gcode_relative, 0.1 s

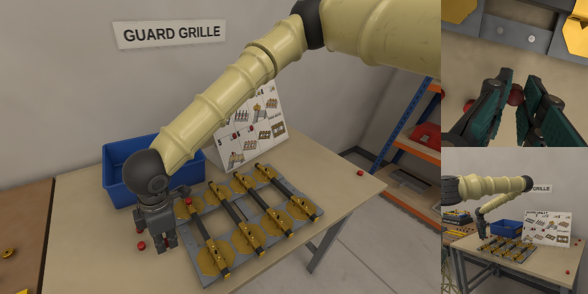R 600 -276 67, 0 0 -100, -76 65 0, 16. Base. Camera 374 -73 555, 30 -75 -58, -92 -38 1

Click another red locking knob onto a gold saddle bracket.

G91 G1 X-13.7 Y-4.0 Z10.2 A0.0 B0.0 C0.0 S0.0
